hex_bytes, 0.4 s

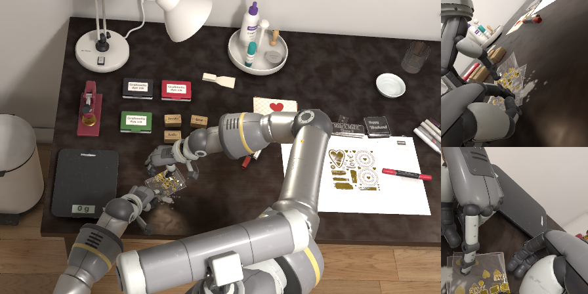R 23 1567 963, -2 100 2, -99 -2 12, 27, tips 13 18 105, 17 58 105, 3 59 105, -10 58 102, -23 60 92. L -8 1602 872, 8 99 14, -44 16 -88, 0, tips 27 -66 79, 25 -95 101, 4 -34 54, -8 -32 50, -18 -32 46. Camera 2360, 10 82 56, 99 -12 0

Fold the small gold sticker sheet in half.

7BF83A8127F37D8406B7E80681D7FD8007EB8008007F18008007F28008007EF80086681180281A7A3619FFF8008008007FA8147FD800800800800800800800800800
